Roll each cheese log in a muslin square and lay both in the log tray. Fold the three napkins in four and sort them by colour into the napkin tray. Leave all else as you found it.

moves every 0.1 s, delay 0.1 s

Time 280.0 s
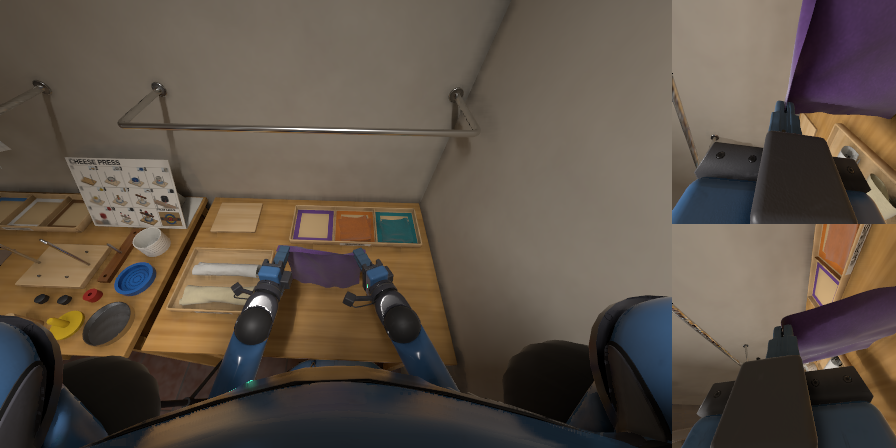C553 R514648334468526591508596475002e569647213 L460648337511526596497597474002e433647206

R502510525493511498500 L499509525492497501500
R502512523493511498500 L499513523493497501500
R502515520493511498500 L500516521493498501500
R502517519493510499500 L500518520493498500500
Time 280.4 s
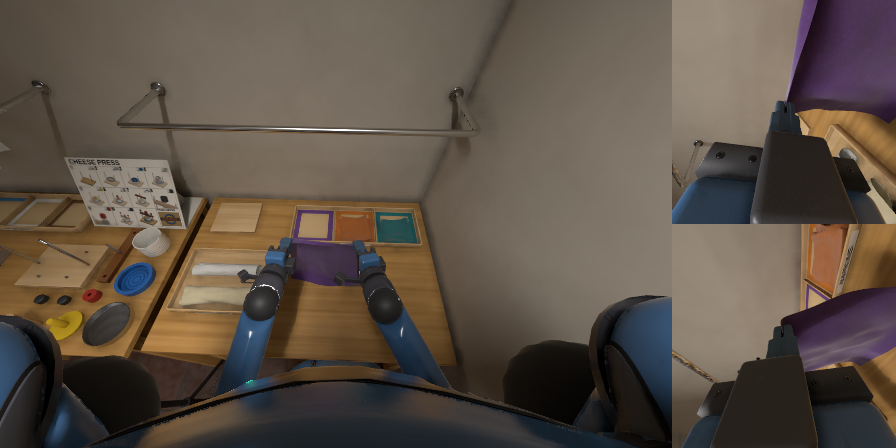C553 R514653345484536592506593464002e563652226 L460653347507536593496593464002e437652219

R501519518494508499500 L500520518494498500500
R501520517494507499500 L500520518494498500500
R502520516495506500500 L500520518495498501500
R502520517495505500500 L500520517495499501500
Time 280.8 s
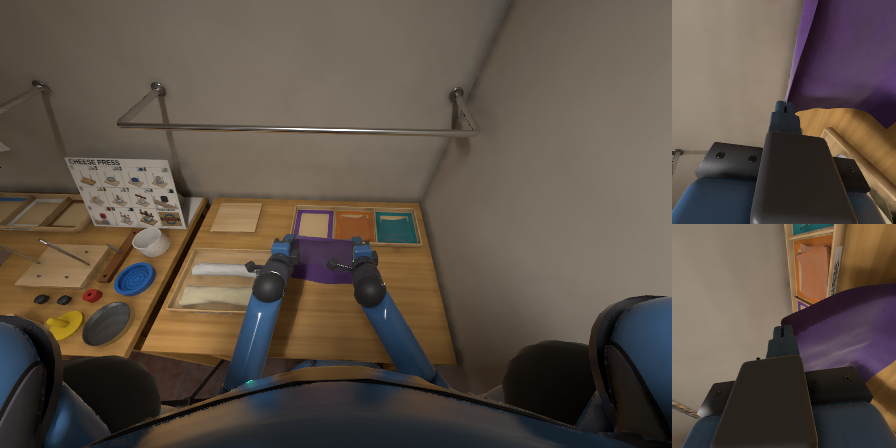C553 R515661353495545589502589455002e557654235 L460661356504545589498590455002e440654228

R501521517496504500500 L500521516496499500500
R501521516496503500500 L500521516496499500500
R501521514496503500500 L500521515496499500500
R501520513497502500500 L500520513497499500500
